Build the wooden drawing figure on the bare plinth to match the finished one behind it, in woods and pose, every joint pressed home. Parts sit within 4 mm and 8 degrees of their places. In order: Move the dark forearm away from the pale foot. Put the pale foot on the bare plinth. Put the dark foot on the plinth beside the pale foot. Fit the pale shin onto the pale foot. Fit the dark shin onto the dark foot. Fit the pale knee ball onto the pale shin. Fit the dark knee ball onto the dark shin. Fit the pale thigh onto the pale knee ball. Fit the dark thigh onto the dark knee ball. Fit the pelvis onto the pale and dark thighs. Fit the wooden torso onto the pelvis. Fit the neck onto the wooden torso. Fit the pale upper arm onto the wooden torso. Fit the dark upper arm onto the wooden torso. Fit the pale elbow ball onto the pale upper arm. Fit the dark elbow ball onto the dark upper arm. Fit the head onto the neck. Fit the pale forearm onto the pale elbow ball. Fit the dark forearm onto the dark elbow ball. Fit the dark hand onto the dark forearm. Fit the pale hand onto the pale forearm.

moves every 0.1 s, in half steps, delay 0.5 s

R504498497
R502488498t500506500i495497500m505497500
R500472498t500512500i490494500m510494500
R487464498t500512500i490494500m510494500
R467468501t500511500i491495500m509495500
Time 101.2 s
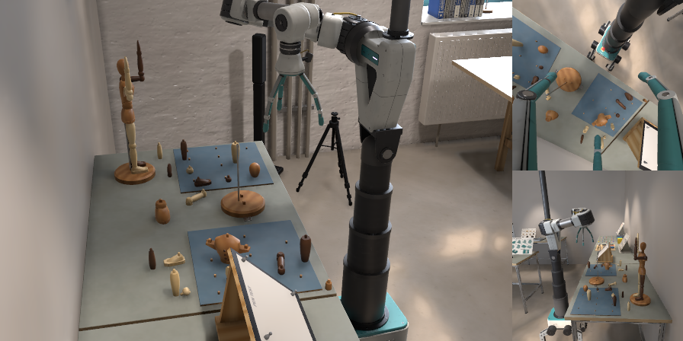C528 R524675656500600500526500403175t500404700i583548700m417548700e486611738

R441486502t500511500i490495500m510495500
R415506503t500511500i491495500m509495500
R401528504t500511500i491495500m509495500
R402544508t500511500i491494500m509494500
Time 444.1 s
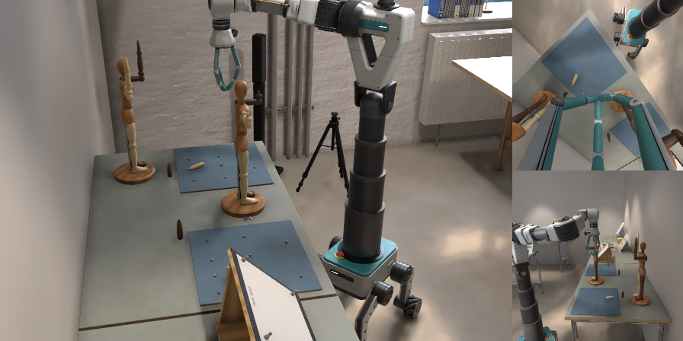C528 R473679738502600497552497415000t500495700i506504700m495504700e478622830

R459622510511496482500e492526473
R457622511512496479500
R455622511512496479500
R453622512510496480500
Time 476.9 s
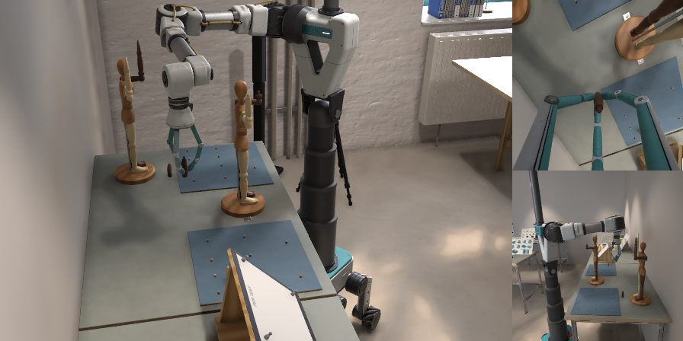C528 R446709656501600499573498432014t500488699i513507699m489506699e430619748

R552406583502490498500e498456568
R560408582502490498500e501458563
R565412579502490498500e503464555
R574414575502490498500e506462548
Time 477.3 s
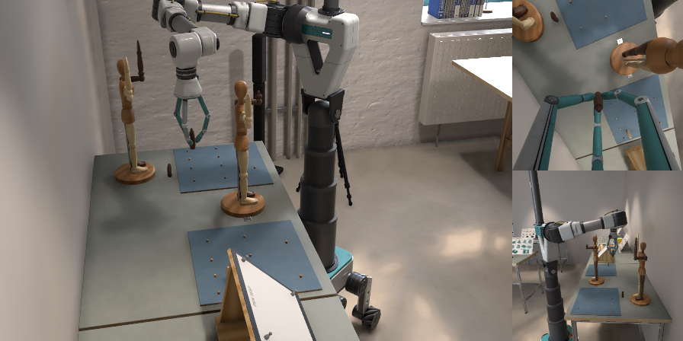C528 R451694669502600499577498436013t500487699i513507699m489506699e428614759

R581416569502490498500e510460537
R590420561502492498500e515456523
R601426553502492498500
R612436538502492498500
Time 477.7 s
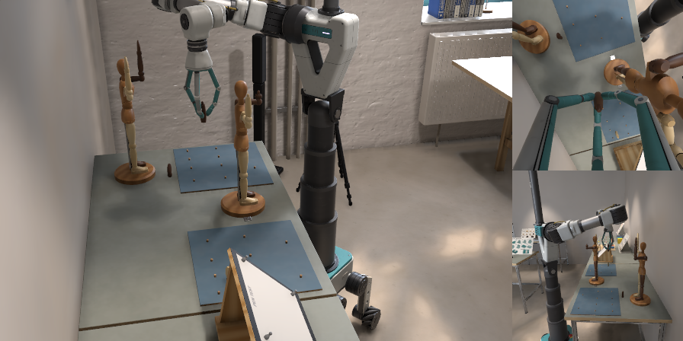C528 R461676685503600498581496441013t500487699i513507699m489506699e427604773

R619448523502492498500
R615470505502492498500
R604492491502494498500e526464448
R575514487502494498500
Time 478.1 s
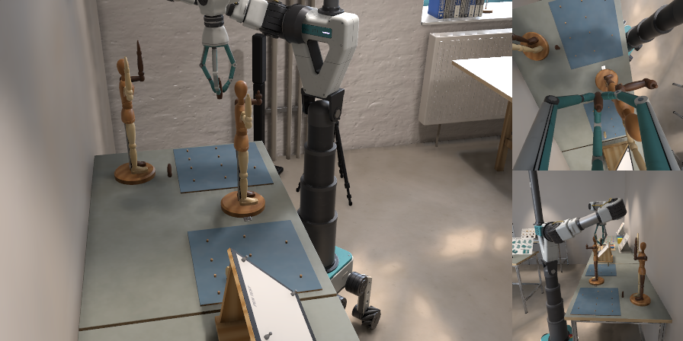C528 R473664696504600498584496445013t500487699i513507699m489506699e429599778

R547528488
R524524495
hold
hold
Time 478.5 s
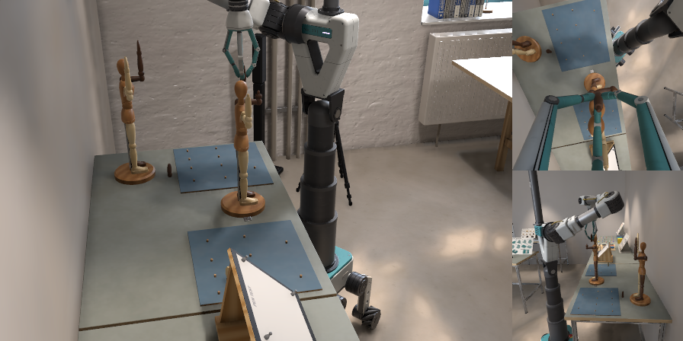C528 R494655700504600499586496450013t500487699i513507699m489506699e435588770

hold
hold
hold
hold
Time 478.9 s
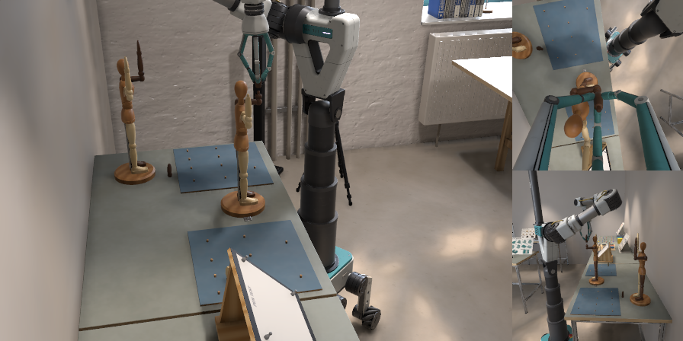C528 R502659698505600499587495451013t500487699i513507699m489506699e436587765

R502500500
R504504497501500504500
R504508497501500506500
R504510497
R504510499
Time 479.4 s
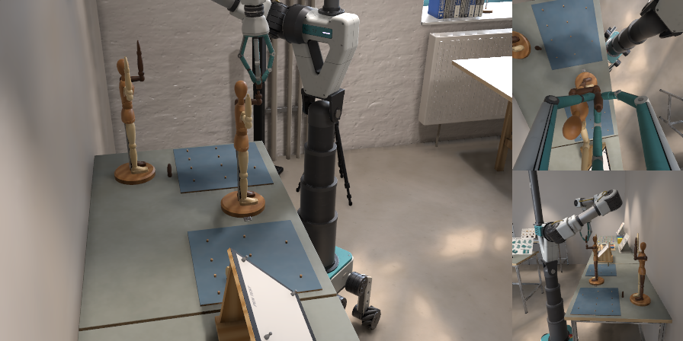C528 R502659699505600499587495452013t500487699i513507699m489506699e436588765

R504512501500500502500
R504512501
R504512499
R504512499
R504512499t500513495i482491492m516491493
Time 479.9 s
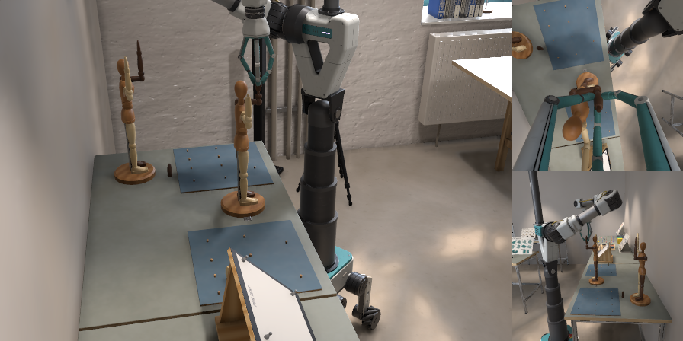C528 R502660698503600500587497451013t500487699i513507699m489506699e436587763

R504514499t500509497i487494495m511494496
R504498499t500511496i485493494m513493495
Ri485492495m513492495
Ri485492494
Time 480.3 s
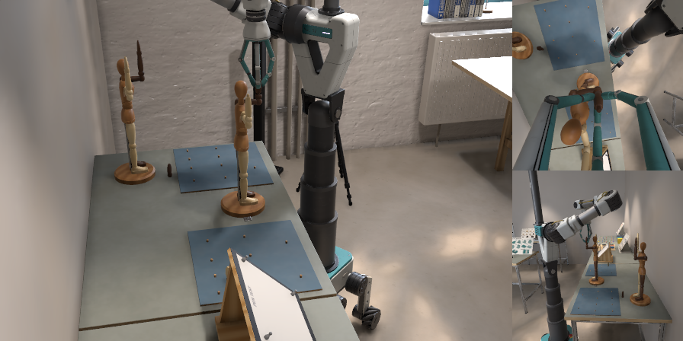C528 R502663698502600500587498451013t500487699i513507699m489506699e436588762

hold
hold
hold
Rt500507498i490495497m509495497
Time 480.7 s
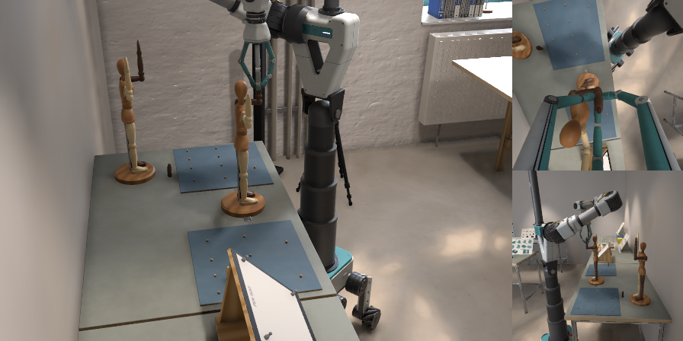C528 R502664698502600500587498451014t500488699i513507699m489506699e436589762

Rt500502499i498499499m502499499
Rt500499500i501500500m499500500
R502498500t500499500i501501500m499501500
Rt500498500i501501500m498501500
Rt500498500i501501500m498501500
Rt500493500i506504500m493504500
R504498501t500493500
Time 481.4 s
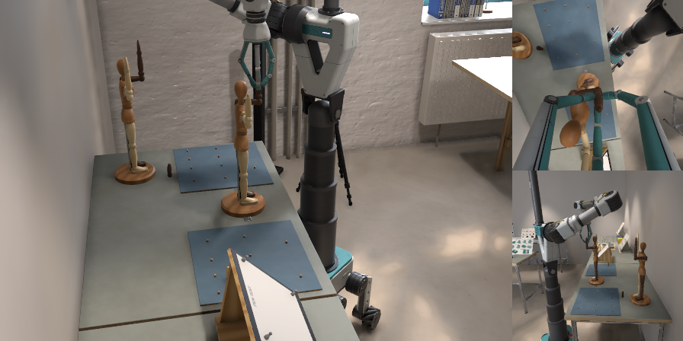C528 R502663698502600500587498451016t500486699i514508699m488507699e436589762

Rm495503500
Ri500501500
Ri499500500
hold
hold
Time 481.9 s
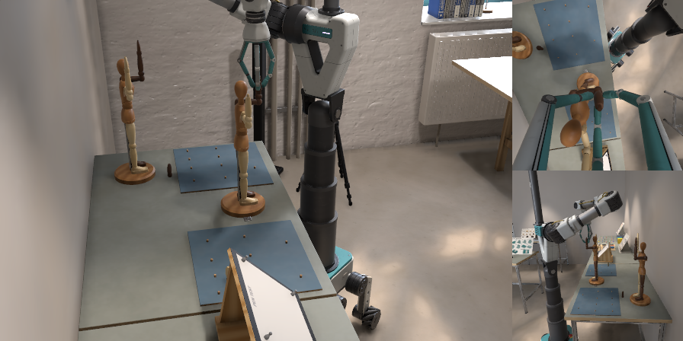C528 R502663698503600500587498451024t500482699i517510699m485509699e436589762

hold
R504490499
R504468499
R504444501
R502428502
R495430505
R473450510e495494538
